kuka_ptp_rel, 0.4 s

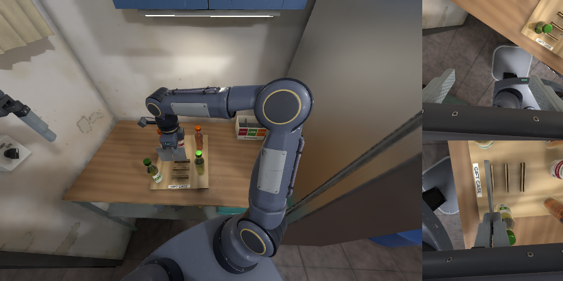R joints -19 26 16 91 -24 77 -24, 426 -53 252, 0 0 -100, 92 -40 0, 2. L joints -22 11 -9 57 -20 115 5, 403 269 474, 0 0 -100, 0 -100 0, 110. Torso joints 594. Base. Head -25 48. Camera 44 -33 706, 60 -28 -74, -42 -91 0

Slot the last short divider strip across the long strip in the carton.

R: PTP_REL {A1 0.48, A2 -3.44, A3 -0.78, A4 -6.24, A5 1.49, A6 8.24, A7 0.31}
R: GRIP(0.3)
